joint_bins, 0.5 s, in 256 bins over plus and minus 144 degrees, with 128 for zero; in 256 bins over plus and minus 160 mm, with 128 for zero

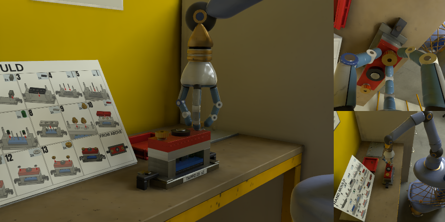R joints 26 22 55 106 -20 62 -148, 454 135 119, 1 0 -100, -100 -9 -1, 35, tips 0 -25 147, 22 13 147, -22 13 147. Torso joints 446. Base. Camera -137 834 295, 70 -70 -16, -71 -71 1

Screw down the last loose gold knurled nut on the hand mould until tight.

128 128 128 128 128 128 129 43 128 132 128 125 126 128 132 126 128 128 128 128 128
